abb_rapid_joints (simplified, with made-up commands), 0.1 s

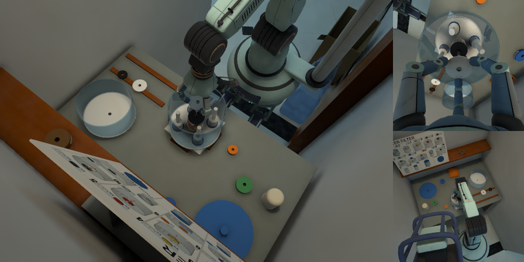R joints 7 -7 114 1 62 -8, 345 -38 191, 0 0 -100, 100 2 0, 47, tips 0 -31 146, 27 16 146, -28 16 146. Torso joints 155. Base. Camera 713 192 916, -36 -22 -91, -62 79 6
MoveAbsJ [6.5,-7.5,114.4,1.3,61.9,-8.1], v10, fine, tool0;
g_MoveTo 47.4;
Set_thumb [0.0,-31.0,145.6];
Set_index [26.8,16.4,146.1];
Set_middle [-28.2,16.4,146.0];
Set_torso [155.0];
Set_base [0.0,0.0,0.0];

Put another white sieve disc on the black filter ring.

MoveAbsJ [6.5,-7.3,114.9,1.3,61.3,-8.1], v20, fine, tool0;
g_MoveTo 32.7;
Set_thumb [0.0,-18.3,141.4];
Set_index [7.9,7.7,139.0];
Set_middle [-8.4,6.8,138.0];
Set_base [0.0,-0.2,0.0];
